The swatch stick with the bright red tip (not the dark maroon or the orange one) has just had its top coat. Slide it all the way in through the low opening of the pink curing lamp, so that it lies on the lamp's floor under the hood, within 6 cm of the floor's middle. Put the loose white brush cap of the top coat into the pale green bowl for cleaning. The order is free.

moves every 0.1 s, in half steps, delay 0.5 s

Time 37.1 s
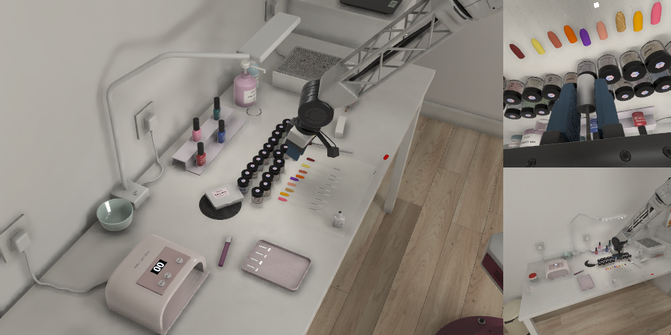C542 R530754547479597514446500416019e646595509

R408498434498496501500
R408498434
R406498434501496502500
R403498438
R402498441
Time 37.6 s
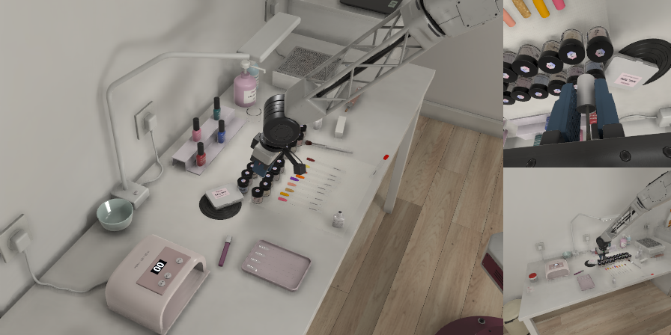C542 R509753530478597514448500415019e635601503

R400498446498498501500
R398500450498496501500
R395502458500496500500
R390500466501496502500
R388504476
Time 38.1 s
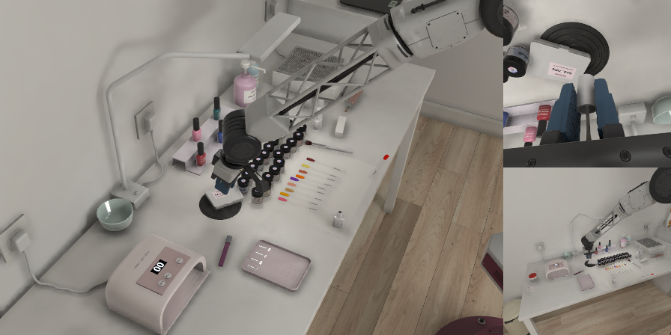C542 R484752512478597513450500413019e620610496

R388504494501496502500
R390508507500496500500
R395506513
R409508513499498503500
R432506511
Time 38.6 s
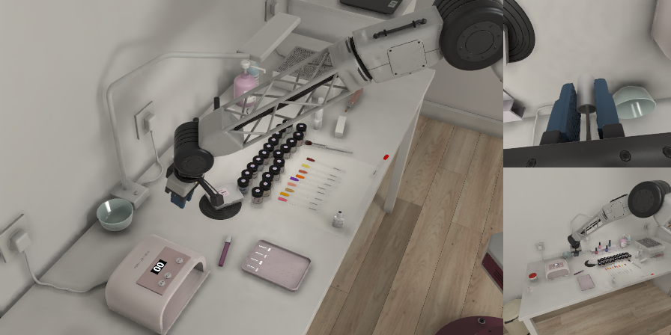C542 R454752499477597512453500412019e599628490

R455502508501498502500
R478500504
R493500503
hold
hold
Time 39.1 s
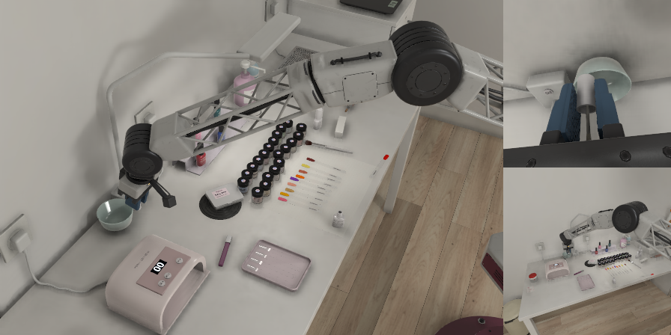C542 R429754500477597511455500411019e585645491

hold
R486508507
R472518511
R465538515
R469552513
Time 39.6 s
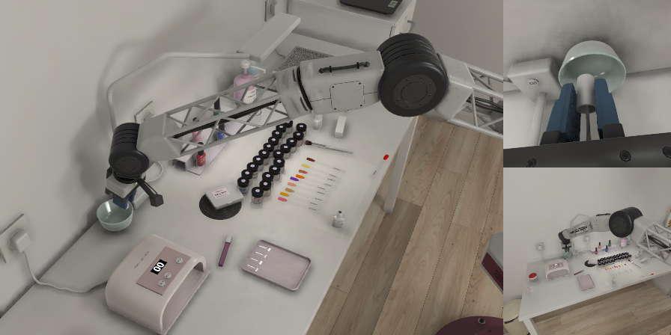C542 R423754501477597512456500410019e581651492

R480562510
R492556502
R497540499
R500530500
R500516500
hold
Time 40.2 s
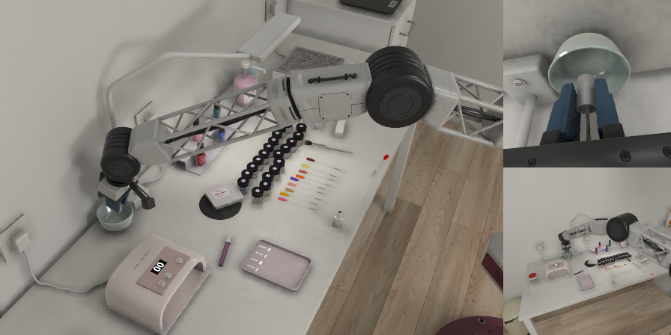C542 R417761504477597512456500410019e576660493

hold
hold
R500500500500500500514
R500500500500500500511
hold
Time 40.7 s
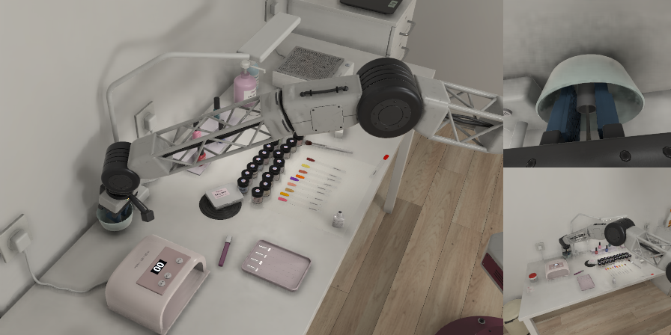C542 R416771504477597512456500410019e573666493

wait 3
R500492500
R500476500
R504450498
R509428496
R522420490
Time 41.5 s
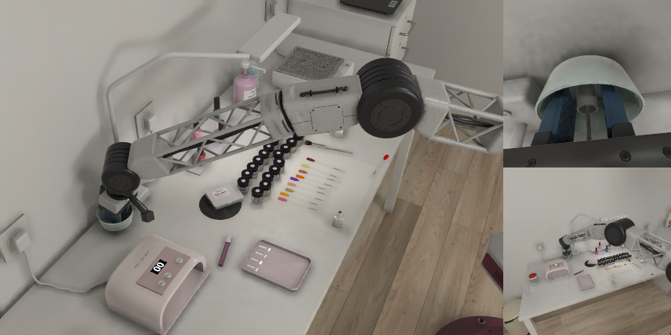C542 R416771504476597512456500410030e573666493

R540428481
R547448477
R538466482
R522482490
R509492496
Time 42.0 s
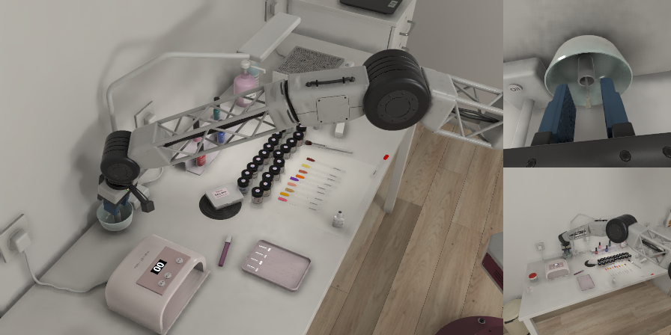C542 R417760503476596512456500410030e576661493

hold
hold
hold
R517496498498496496510
R536494496497492493500
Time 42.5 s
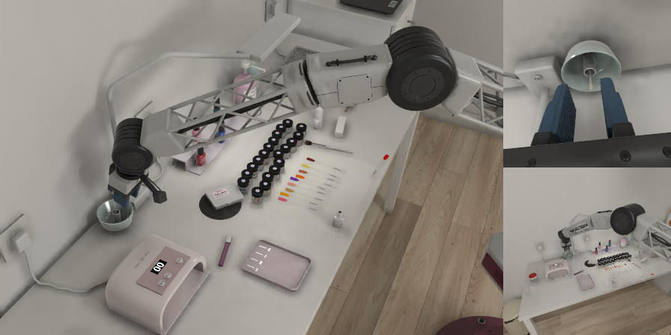C542 R426749499476596512456500410030e584646491

R562490495495486489500
R583494493495480485500
R601488498494476483500
R612490501492474479500
R614492507494474478500
R616496510496474478500
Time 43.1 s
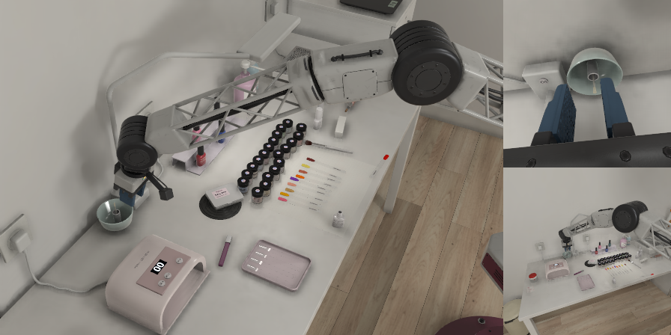C542 R431748498479597509459500409030e586643491

R614496516496474478500
R614500520498472477500
R612502526498472477500
R612502530499474476500
R612504535501474475500
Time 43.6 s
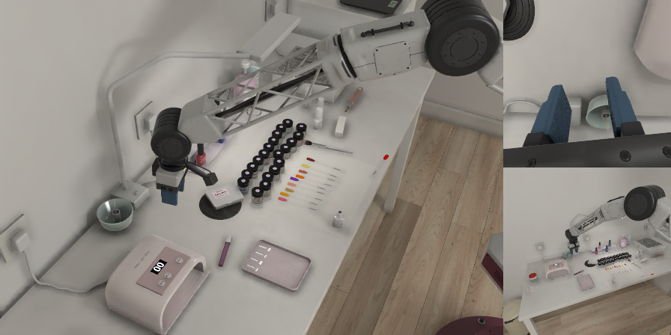C542 R459746499494600501480500402040e600627493

R610504535502472477500
R610506538503472479500e537462511
R609506543505474478500
R607510546505474478500
R605508547505474478500
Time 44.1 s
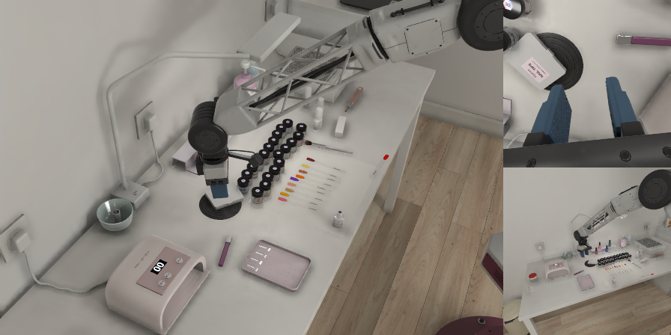C542 R488746505514599501505500400040e613615496

R605510547507474479500
R604510550509474478500
R603510552510474480500
R603510552510474480500
R600512551511474481500
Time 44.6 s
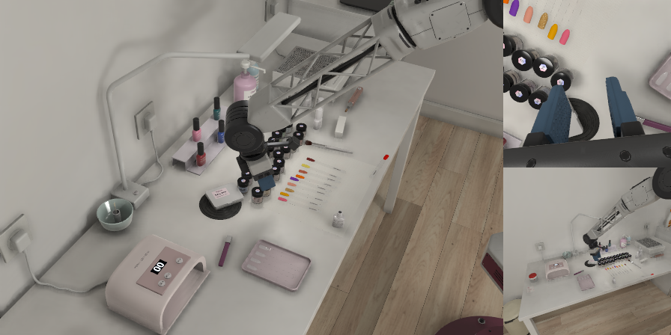C542 R517748517531595509529500404040e623606499

R600510551511474481500
R601510553514474482500
R601510553514474482500
R600510551515474484500
R600510551515474484500
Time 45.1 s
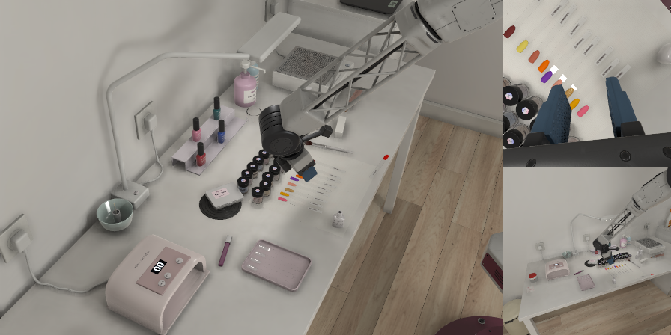C542 R546751531544586527552500415040e635599501

R600510554515474486500
R597510553515474486500
R590510548516476488500
R578506542514478489500
R557506530512484492500
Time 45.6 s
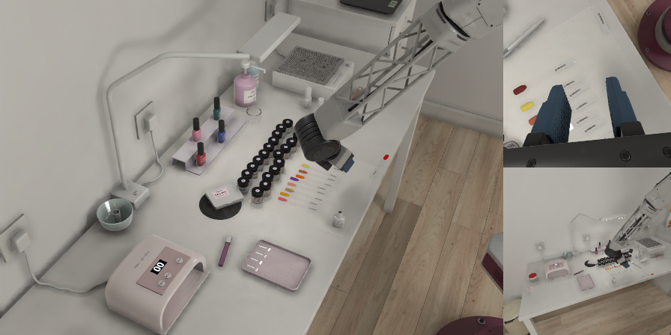C542 R573754545547575547571500429040e646594503

R536502520509490496500
R519502511
hold
R500500500
hold
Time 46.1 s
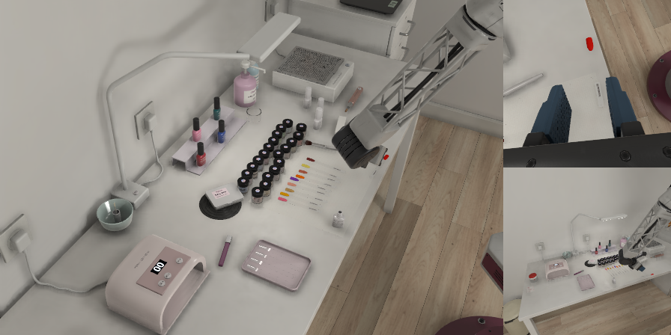C542 R594756556544564563583500444040e653592505

hold
R498512496500500500479
R497528495
R494548492
R493560490
R496560491
R497550495
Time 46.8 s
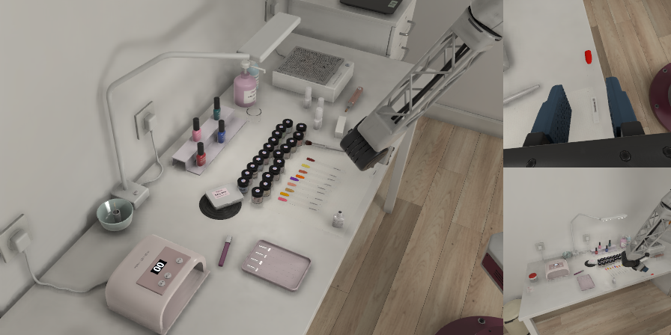C542 R597756558542562566584500446040e655592505

R497536499
R498522501
R500512500
hold
R502504499499500498481
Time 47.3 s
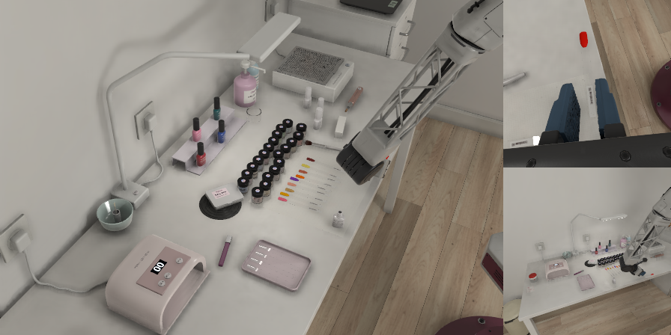C542 R596770556543561566584500446019e643600507

hold
hold
hold
R502502499
R502488499
